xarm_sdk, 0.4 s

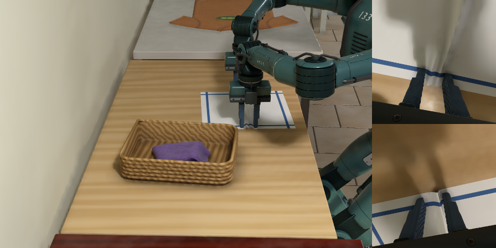R 442 -97 13, 0 0 -100, -100 -5 0, 27. L 431 143 13, 0 0 -100, -100 -6 0, 27. Base. Camera 507 1676 758, 6 -90 -44, -100 -6 -2
right.set_servo_cartesian([442.4, -96.8, 13.0, -179.9, -0.1, -87.0])
right.set_gripper_position(209)
left.set_servo_cartesian([430.7, 143.4, 13.0, -179.8, 0.0, -86.8])
left.set_gripper_position(211)
base.move(0.0, 0.0, 0.0)

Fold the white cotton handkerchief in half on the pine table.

right.set_servo_cartesian([442.7, -96.7, 10.0, -179.9, -0.1, -87.0])
right.set_gripper_position(148)
left.set_servo_cartesian([430.6, 143.7, 9.0, -179.9, 0.0, -86.8])
left.set_gripper_position(152)
base.move(0.1, 0.2, 0.0)
